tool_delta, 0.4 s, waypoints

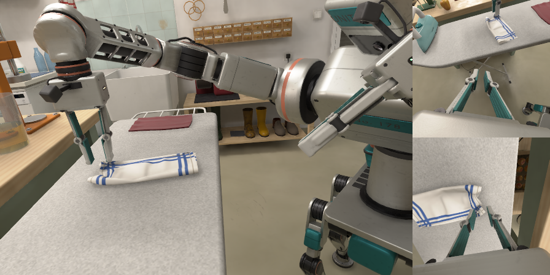R -274 251 531, -1 100 1, -99 -1 -11, 33. L 147 183 361, -72 69 5, 34 29 89, 17. Camera 1176, -4 40 91, 100 10 0

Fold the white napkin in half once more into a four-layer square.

R501501522500500499499 L500500500
